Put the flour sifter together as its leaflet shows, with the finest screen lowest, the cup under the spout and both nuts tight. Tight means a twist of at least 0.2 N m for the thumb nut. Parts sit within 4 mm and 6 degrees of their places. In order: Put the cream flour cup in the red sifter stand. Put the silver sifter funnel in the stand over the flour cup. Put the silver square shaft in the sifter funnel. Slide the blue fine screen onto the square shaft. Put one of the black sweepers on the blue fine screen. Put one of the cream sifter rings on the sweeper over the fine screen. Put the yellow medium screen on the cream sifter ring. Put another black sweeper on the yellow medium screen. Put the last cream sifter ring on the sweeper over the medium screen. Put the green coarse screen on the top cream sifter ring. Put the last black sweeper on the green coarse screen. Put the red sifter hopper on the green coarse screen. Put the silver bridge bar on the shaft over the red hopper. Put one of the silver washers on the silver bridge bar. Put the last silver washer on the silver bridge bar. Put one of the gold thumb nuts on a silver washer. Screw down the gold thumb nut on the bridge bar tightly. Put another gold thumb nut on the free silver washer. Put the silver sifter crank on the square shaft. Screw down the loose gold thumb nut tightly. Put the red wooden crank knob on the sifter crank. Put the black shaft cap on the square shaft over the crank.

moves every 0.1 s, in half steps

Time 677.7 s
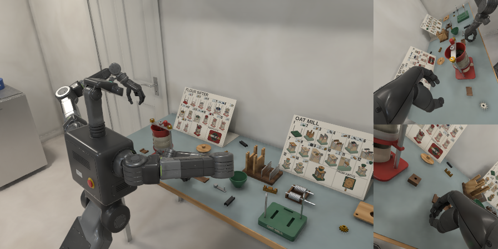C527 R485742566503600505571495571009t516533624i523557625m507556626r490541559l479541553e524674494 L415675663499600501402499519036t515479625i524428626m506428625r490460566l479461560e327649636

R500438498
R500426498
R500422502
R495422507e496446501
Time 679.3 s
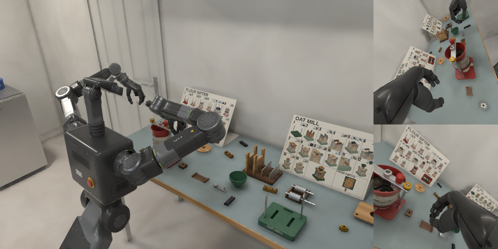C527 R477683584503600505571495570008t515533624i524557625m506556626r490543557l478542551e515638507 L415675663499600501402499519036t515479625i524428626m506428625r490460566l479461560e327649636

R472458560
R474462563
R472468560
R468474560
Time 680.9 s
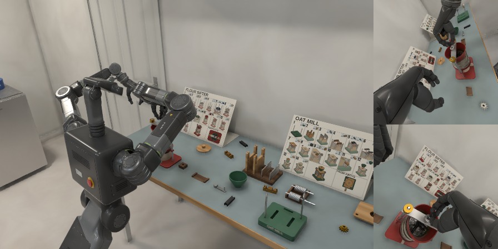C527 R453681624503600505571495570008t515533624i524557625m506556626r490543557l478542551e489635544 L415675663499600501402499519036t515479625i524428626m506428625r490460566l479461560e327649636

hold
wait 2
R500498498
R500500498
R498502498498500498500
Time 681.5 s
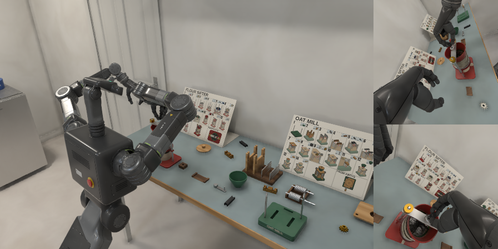C527 R453681624503600505571495570008t515533624i524557625m506556626r490543557l478542551e489635545 L415675663499600501402499519036t515479625i524428626m506428625r490460566l479461560e327649636

R499504496497500495500
R499502496497500495500
R500502498496500497500
R500502498
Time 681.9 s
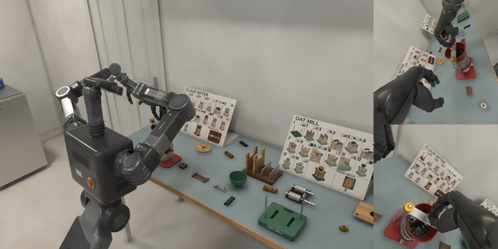C527 R453682624505600502571495571008t515533624i524557625m506556626r490543557l478542551e488635546 L415675663499600501402499519036t515479625i524428626m506428625r490460566l479461560e327649636

hold
hold
hold
hold
R499498494
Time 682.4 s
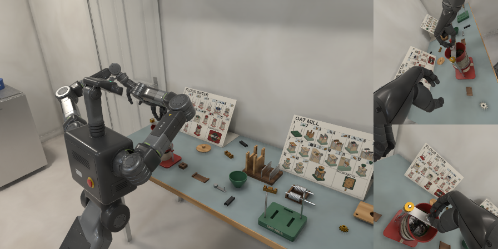C527 R453683624505600502571495571008t515533624i524557625m506556626r490543557l478542551e488635546 L415675663499600501402499519036t515479625i524428626m506428625r490460566l479461560e327649636

R499500494
R501502496
R500502498
R500502498
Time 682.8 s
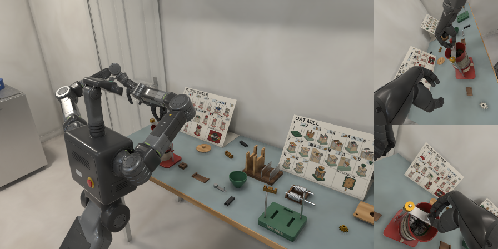C527 R453684623505600502571495571008t515533624i524557625m506556626r490543557l478542551e488635546 L415675663499600501402499519036t515479625i524428626m506428625r490460566l479461560e327649636

R498502498
R501504496
R501504496t501508498m500494497r499500499
hold
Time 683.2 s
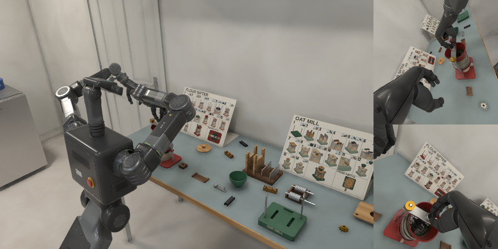C527 R453685623505600502571495571008t515533624i524557625m506556625r490543556l478542551e488636546 L415675663499600501402499519036t515479625i524428626m506428625r490460566l479461560e327649636

hold
hold
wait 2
R499498496
hold
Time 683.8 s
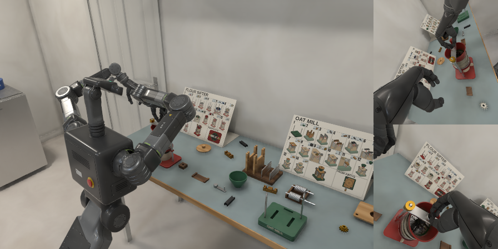C527 R453685623505600502571495571008t516533624i524557625m507555625r489543556l478542551e488636546 L415675663499600501402499519036t515479625i524428626m506428625r490460566l479461560e327649636

hold
hold
R499500496
R501502496
R500504498
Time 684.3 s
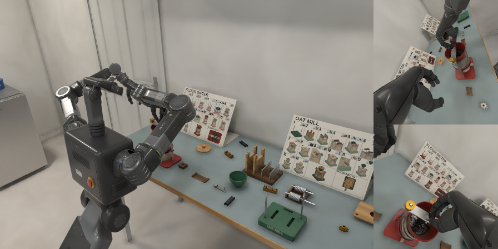C527 R453685623505600502571495571008t516533624i524557625m507555625r489543556l478542551e488636546 L415675663499600501402499519036t515479625i524428626m506428625r490460566l479461560e327649636

R500504498
R499502496
R499500496
R499502496
hold
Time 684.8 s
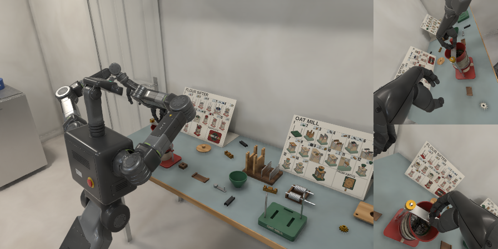C527 R453686623505600502571495571008t516534624i524557625m506555625r489543556l478542551e488636546 L415675663499600501402499519036t515479625i524428626m506428625r490460566l479461560e327649636

hold
R500502498
R500504498
hold
R499506496
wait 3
R499502496t499507498m499496498
R499500496
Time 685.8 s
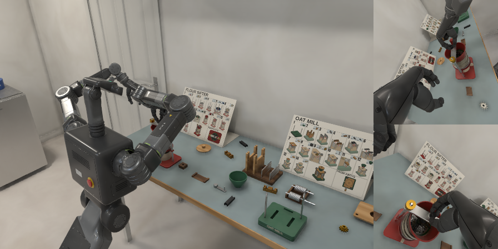C527 R453686623505600502571495571008t516534624i524557625m506555625r489543556l478542551e488637546 L415675663499600501402499519036t515479625i524428626m506428625r490460566l479461560e327649636

R501498496498496500500
R501500496500492500500
R501500496500486500500
R501500496500482500500
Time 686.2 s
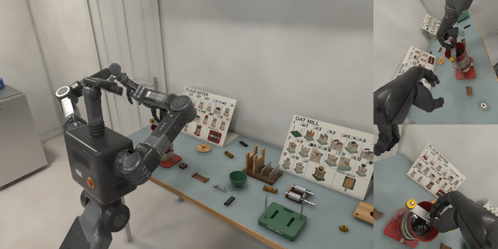C527 R453686623505600502567495574007t515534624i524557625m506555625r489543556l478542551e490637545 L415675663499600501402499519036t515479625i524428626m506428625r490460566l479461560e327649636

R501500496500480500500
R501500496500482500500
R500500498500482500500
R500500498500484500500
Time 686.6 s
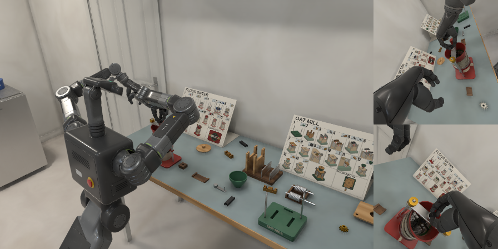C527 R453686623505600502556495583007t515534624i524557625m506555625r489543556l478542551e493638543 L415675663499600501402499519036t515479625i524428626m506428625r490460566l479461560e327649636

R501500496500486500500
R501500496500488500500
hold
hold
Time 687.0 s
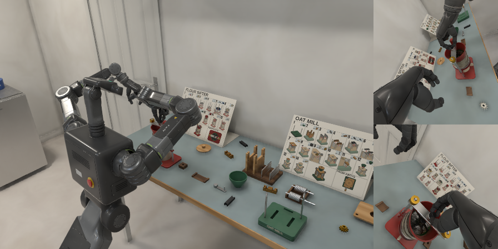C527 R453686623505600503549495587007t515534624i524557625m506555625r489543556l478542551e494639542 L415675663499600501402499519036t515479625i524428626m506428625r490460566l479461560e327649636

Rt499509497i499495498
Rt499515495i498492497m500493497
hold
Rt500515495
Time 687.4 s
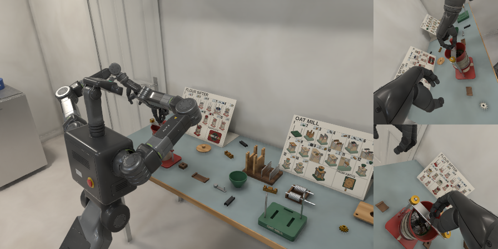C527 R453686623505600503549495587007t514534624i524557625m506555625r489543556l478542551e494639542 L415675663499600501402499519036t515479625i524428626m506428625r490460566l479461560e327649636

hold
R501502496
R501504496
R500506498
R500506498
R501508496
hold
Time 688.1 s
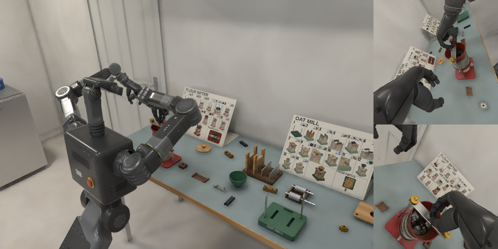C527 R453687623505600503549495587006t514535624i524557625m506555625r489543556l478542551e495639542 L415675662499600501402499519036t515479625i524428626m506428625r490460566l479461560e327649636

R500510498
Rt503511496
Rt503506498i499496499m500498499
Rt503502500i500498500m501500500r500500502l501499501
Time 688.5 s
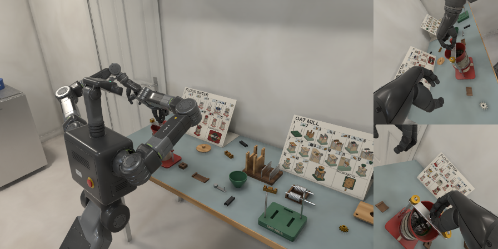C527 R453687623505600503549494587000t513539622i523555624m506551623r489543556l478542551e495639542 L415675662499600501402499519036t515479625i524428626m506428625r490460566l478461560e327649636

Rr501499503l501499502
hold
R500504498t501501500i499499500r500500501
R500502498t499500500i499500500m499500500r499501498l499501499
R500498498t499499500i500501500m500501500
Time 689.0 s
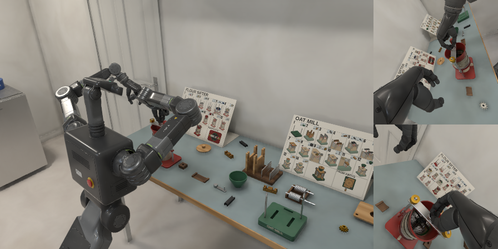C527 R453687623505600503549495587000t514539623i523556625m506552623r490542558l479541553e495639542 L415675663499600501402499519036t515479625i524428626m506428625r490460566l479461560e327649636

R500496498t500498500i500502500m500502500
Rt500497500i500503500m500503500l500500499
R501494496t500497500i500504500m500504500
R499490496t501490501i500508500m500514501r500500502l501498502
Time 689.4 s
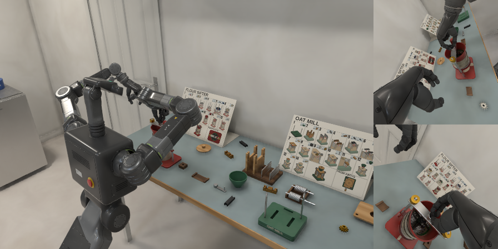C527 R453687623505600503549495587006t513536623i523559625m506554623r489543557l478542552e495639542 L415675663499600501402499519036t515479625i524428626m506428625r490460566l479461560e327649636

R499488496i500508500m500516501r501497504l500499503
R500484498m500512501r501499504l501498505
R500480498t501497501m500504501r501498507l500499505
R501478496m500499501l500499504
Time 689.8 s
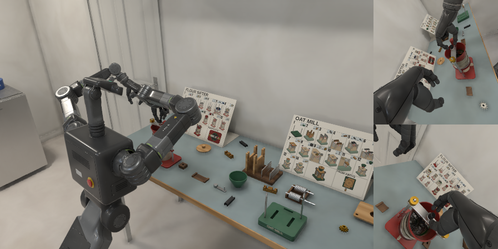C527 R453684623505600503549495587026t514527624i523567625m506569625r490541561l479540556e494638542 L415675663499600501402499519036t515479625i524428626m506428625r490460566l479461560e327649636

R501480496l500499503
R501486496r500500502
hold
R498496498
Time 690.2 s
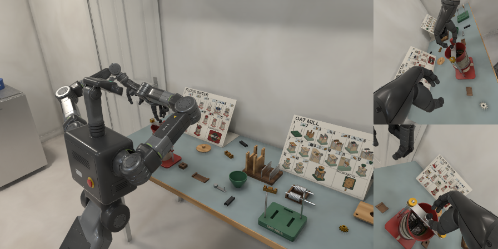C527 R453681623505600503549495587026t515526625i523567625m506568625r490540566l479539559e494636541 L415675663499600501402499519036t515479625i524428626m506428625r490460566l479461560e327649636

hold
hold
Rt500504500i500498500m500497500
R502498498t500506500i500496500m500495500
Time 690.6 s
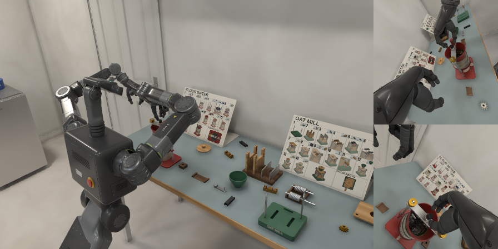C527 R453681623505600503549495587023t515528625i523566625m506566625r490540566l479539559e494636541 L415675663499600501402499519036t515479625i524428626m506428625r490460566l479461560e327649636

Ri500496500m500495500
Rt500505500i500496500m500495500
Rt500505500i500496500m500495500
Rt500505500i500496500m500495500
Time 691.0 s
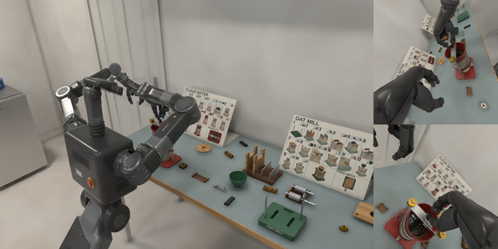C527 R453681623505600503549495587011t515535625i523561625m506560625r490540566l479539559e494636541 L415675663499600501402499519036t515479625i524428626m506428625r490460566l479461560e327649636

R501500496t500505500i500495500m500495500
R501502496t500505500i500495500m500495500
R501502496t500505500i500495500m500495500
R501502496t500505500i500495500m500495500
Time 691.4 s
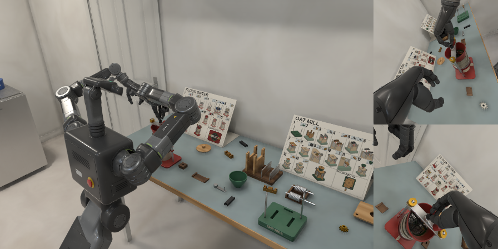C527 R453682623505600503549495587000t515540625i524555625m506554626r490540566l479539559e494637541 L415675663499600501402499519036t515479625i524428626m506428625r490460566l479461560e327649636

R501502496i500495500m500496500
R500502498t500504498i500499499m500499499
Rt501511496i499496498m500495497r500500498l500501499
Rt502519492i498493496m499492495r500500497l501500497
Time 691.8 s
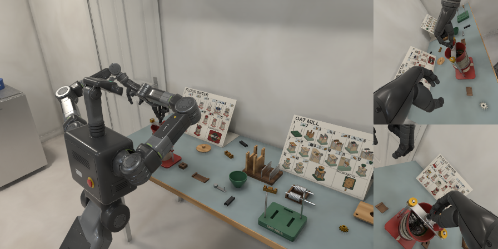C527 R453683623505600503549495587000t515543624i523552625m506552625r490540565l479539559e494637542 L415675663499600501402499519036t515479625i524428626m506428625r490460566l479461560e327649636

R499498496t502521491i498491496m499490495l501500497
Rt502514495i499494498m499494497r500500497l501500497
Rt501508498i499497500m500497499r500500497l500500498
R500500498t501506498i499498500l500501499
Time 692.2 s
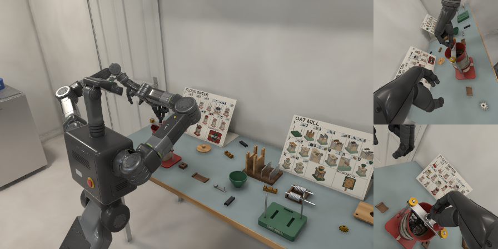C527 R453682623505600503549495587000t515545624i524552625m505551625r490540561l479539555e494637541 L415675663499600501402499519036t515479625i524428626m506428625r490460566l479461560e327649636

R498502498t501506498r500501499l499501499
R498504498l500501500
R498506498
R500508498l500500501
R501510496
R501512496r499500501
R500514498
R500516498
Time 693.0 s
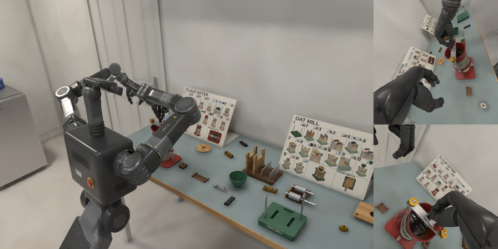C527 R453683623505600504549494587000t515544624i523552625m506551625r490541562l479540556e494637542 L415675662499600501402499519036t515479625i524428626m506428625r490460566l479461560e327649636

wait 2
R500512498
R500508498
R500506498
R500504498
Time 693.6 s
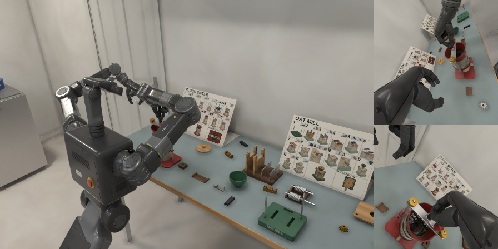C527 R453683623505600503549495587000t515544624i523552625m506551625r490541562l478540556e494637542 L415675663499600501402499519036t515479625i524428626m506428625r490460566l479461560e327649636

R501504496500496500500
R501504496500492500500
R501504496500486500500
R501504496500482500500
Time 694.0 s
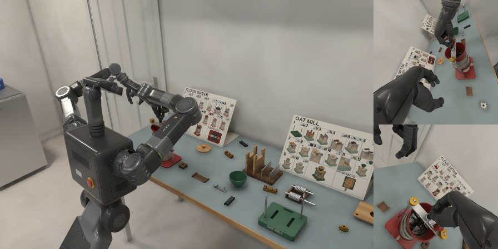C527 R453683623505600503544495589000t515544624i523552625m506551625r490541562l478540556e495638541 L415675663499600501402499519036t515479625i524428626m506428625r490460566l479461560e327649636

R501504496500480500500
R500504498500482500500
R500504498500482500500
R498504498500482500500
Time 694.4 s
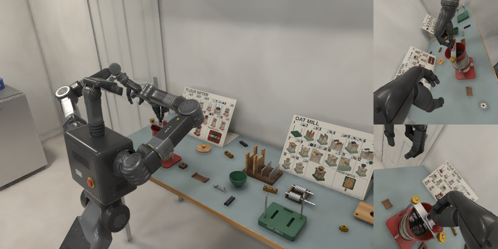C527 R453683623505600504532494595000t515544624i523552625m506550625r490541562l478540556e498639539 L415675662499600501402499519036t515479625i524428626m506428625r490460566l479461560e327649636

R498504498500484502500
R500504498500488502500
hold
hold
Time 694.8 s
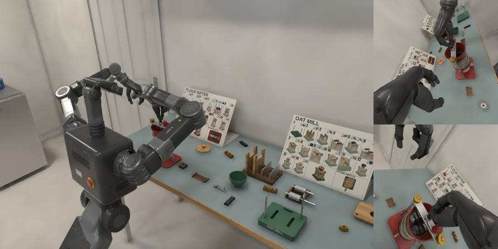C527 R453683623504600504524495597000t515544624i523552625m506550624r490541562l478540556e499641538 L415675662499600501402499519036t515479625i524428626m506428625r490460566l479461560e327649636

hold
R500504498500496500500
R501504496500492500500
R501504496500488500500
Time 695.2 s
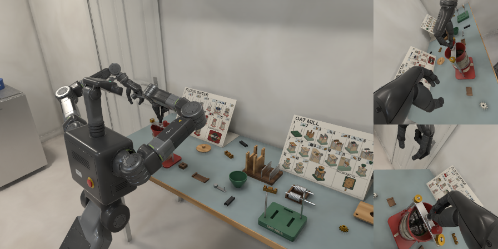C527 R453683623504600505521495598000t515544624i523552625m506550624r490541562l478540556e500641538 L415675663499600501402499519036t515479625i524428626m506428625r490460566l479461560e327649636

R500504498500486500500
R500504498500486500500
R500504498500488500500
hold
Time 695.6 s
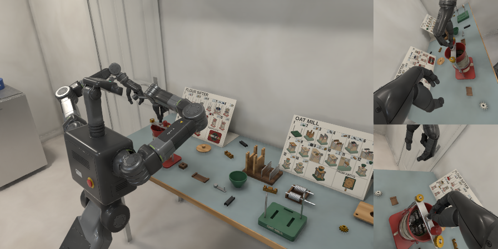C527 R453683623504600505512494599000t515544624i523552625m506550624r490541562l478540556e501642537 L415675662499600501402499519036t515479625i524428626m506428625r490460566l479461560e327649636

hold
hold
R500504498500502502500
R500504498500506502500
R500504498500512500500
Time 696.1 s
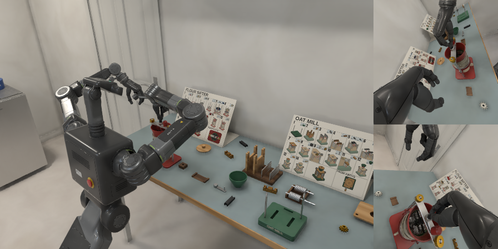C527 R453683623503600505514495599000t515544624i523552625m506550624r490541562l478540556e501642537 L415675662499600501402499519036t515479625i524428626m506428625r490460566l479461560e327649636

R500504498500514500500
R500504498500514500500
R501504496500512500500
hold
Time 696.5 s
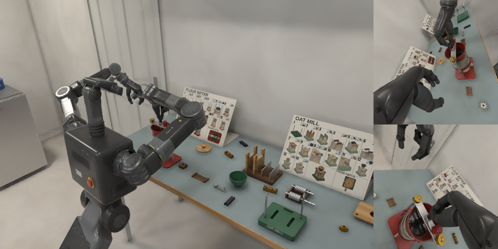C527 R453683623504600505523494597000t515544624i523552625m506550625r490541562l478540556e500641538 L415675663499600501402499519036t515479625i524428626m506428625r490460566l479461560e327649636

hold
hold
R500498498t501505498i500499499m500500499
R498494498t500496500i500506500m501507501r500500502l500500501
R499492496500504502500t500485500i500512500m501514501l501499503
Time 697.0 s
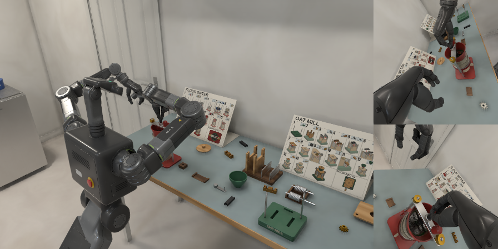C527 R453682623504600504524495597000t515544624i524554625m506552625r490541562l478540556e499641538 L415675663499600501402499519036t515479625i524428626m506428625r490460566l479461560e327649636

R499492496500510502500t500482501i501513501m501515501
R501496496502514502500i500511500m500511500r500500502l500499503
R501500496502516502500
R501504496501518504500l500500501
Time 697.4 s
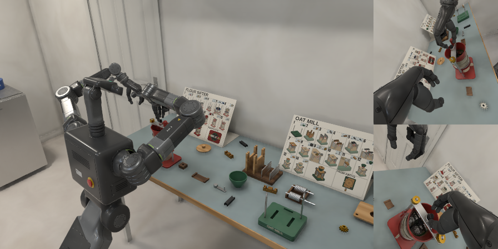C527 R453682623503600505532495594025t515527625i524567625m506567625r490541565l479539559e498639539 L415675663499600501402499519036t515479625i524428626m506428625r490460566l479461560e327649636

R500508498501516504500r500499501
R500512498502512502500
R500514498502510502500
R501510496
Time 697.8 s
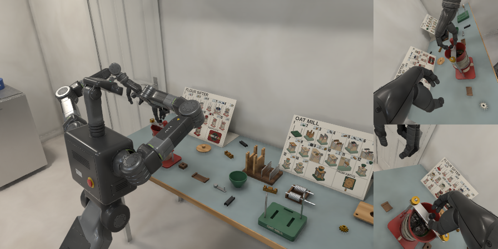C527 R453685624501600505542495591027t515526625i524568625m506568625r490540566l479539560e498640540 L415675663499600501402499519036t515479625i524428626m506428625r490460566l479461560e327649636

R499508496
hold
hold
R500498498
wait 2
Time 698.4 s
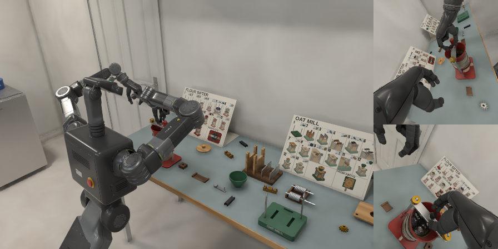C527 R453686623501600505542495590027t515526625i524568625m506568625r490540566l479539560e498641540 L415675663499600501402499519036t515479625i524428626m506428625r490460566l479461560e327649636

R503498496t500507499i500496500m500495500
hold
R503500496i500496500m500495500
Rt500504500i500496500m500495500
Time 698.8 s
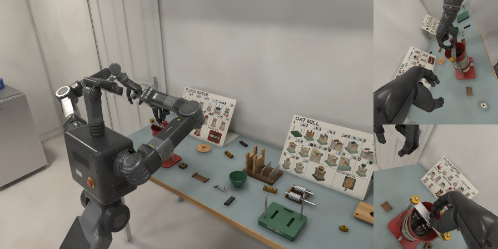C527 R453686623501600505542495590016t515532624i524564625m506562625r490540566l479539560e498641540 L415675663499600501402499519036t515479625i524428626m506428625r490460566l479461560e327649636

R500498498i500496500m500495500
Rt500503500i500496500m500495500
Rt500498500i500495500m500495500
Ri500495500m500500499
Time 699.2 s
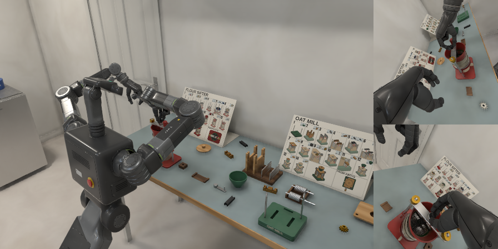C527 R453686624501600505542495590012t515532625i524559625m506558626r490540566l479539560e498641540 L415675663499600501402499519036t515479625i524428626m506428625r490460566l479461560e327649636

Ri500495500m500501499
Ri500495500
hold
Rt500506499i500499499m500498500l500500499
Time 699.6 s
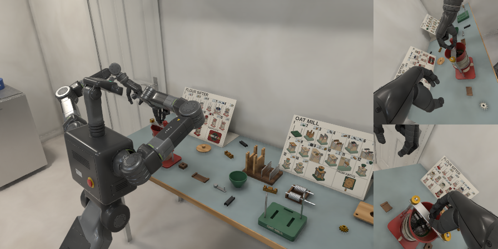C527 R453686624501600505542495590012t515530625i524555626m506559625r490540566l479539560e498641540 L415675663499600501402499519036t515479625i524428626m506428625r490460566l479461560e327649636

R501498496500498500500r500500497l500500498
R501498496500494500500t500507499i499499499m500497500l500500497
R501498496500490500500t500505499i499497499m500498499
R501498496500486500500r500501498l501501498
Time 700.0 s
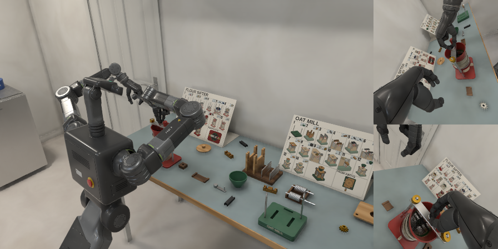C527 R453686623501600505537495593009t515533624i524556625m506558625r490540563l478539557e499641539 L415675663499600501402499519036t515479625i524428626m506428625r490460566l479461560e327649636

R501498496500486500500t500505499i499496499m500497499r500501498l501501498
R501498496500488500500t501506498r500501497
R501498496500492500500l500501498
R500498498500494500500r500501498
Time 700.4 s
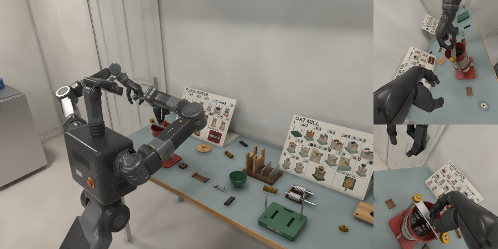C527 R453686623500600505530495595009t516533624i524556626m507558625r490541560l479541554e500642538 L415675663499600501402499519036t515479625i524428626m506428625r490460566l479461560e327649636

hold
hold
hold
R499498496502502500500
R499498496502506500500
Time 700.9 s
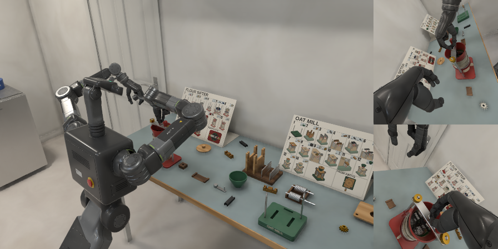C527 R453686623500600506530495595009t516533624i524556626m507558625r490542560l479541554e500643538 L415675663499600501402499519036t515479625i524428626m506428625r490460566l479461560e327649636

R501498496500510500500
R500498498500512500500
R500498498500514500500
R498498498500512500500
